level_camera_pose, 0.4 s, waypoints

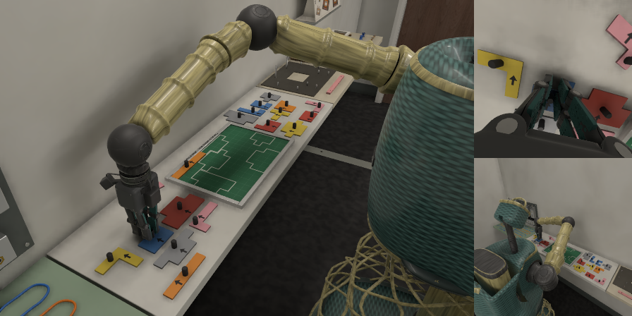R -213 630 620, 0 100 0, 48 0 88, 14. Camera 657, 0 57 82, 100 -1 0
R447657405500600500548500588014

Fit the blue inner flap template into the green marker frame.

R447656405500600500548500588007
